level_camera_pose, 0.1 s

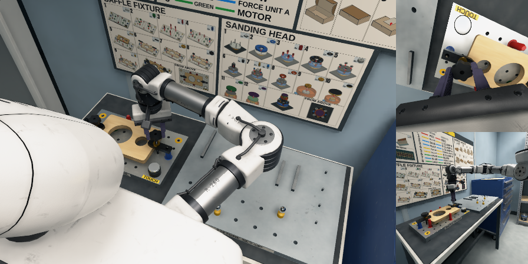R -139 764 686, 1 100 0, -98 0 -19, 37. Base. Camera 887, 0 74 67, 100 0 0
R465691422501600500402500481037 B500500500

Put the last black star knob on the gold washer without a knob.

R465692422501600500402500481025
